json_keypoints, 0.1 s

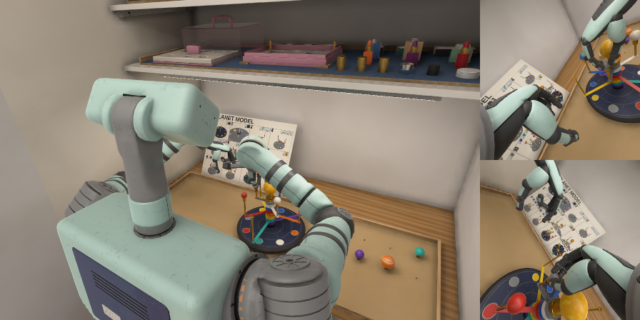R 500 93 189, 3 2 -100, 94 34 4, 7, tips 13 30 104, 20 49 105, 5 50 105. L 531 236 196, -9 -15 -98, -87 50 0, 32, tips 13 -9 105, 13 -69 105, 5 -36 63. Base. Camera -220 -345 737, 72 50 -48, 54 -84 -6
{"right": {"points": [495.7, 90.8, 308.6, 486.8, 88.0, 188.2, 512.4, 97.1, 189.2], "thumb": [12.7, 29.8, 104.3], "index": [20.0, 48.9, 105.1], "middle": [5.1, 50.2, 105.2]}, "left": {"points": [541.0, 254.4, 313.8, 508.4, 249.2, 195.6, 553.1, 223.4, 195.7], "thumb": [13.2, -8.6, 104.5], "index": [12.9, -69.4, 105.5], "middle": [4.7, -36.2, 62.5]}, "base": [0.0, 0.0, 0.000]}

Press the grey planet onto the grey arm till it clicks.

{"right": {"points": [496.0, 90.9, 307.0, 490.5, 89.3, 186.7, 509.3, 96.1, 187.4], "thumb": [13.5, 41.3, 100.2], "index": [18.7, 43.4, 103.1], "middle": [5.0, 43.3, 102.2]}, "left": {"points": [541.0, 254.3, 313.7, 508.5, 249.1, 195.5, 553.2, 223.2, 195.6], "thumb": [13.2, -8.7, 104.5], "index": [13.0, -69.5, 105.5], "middle": [4.7, -36.2, 62.6]}, "base": [-0.1, 0.0, 0.000]}
